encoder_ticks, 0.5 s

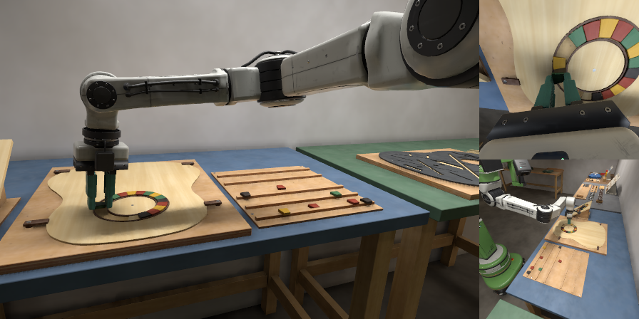R joints 10 81 -95 96 81 -80 -101, 812 320 33, -1 10 -99, 14 -99 -10, 22. Torso joints 424. Base. Camera 167 315 295, 87 -42 -27, -43 -90 4
2158,2967,963,3142,2970,1138,902,22,424,0,0,2048

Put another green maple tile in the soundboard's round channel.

2160,2962,960,3140,2965,1141,901,12,424,0,0,2048
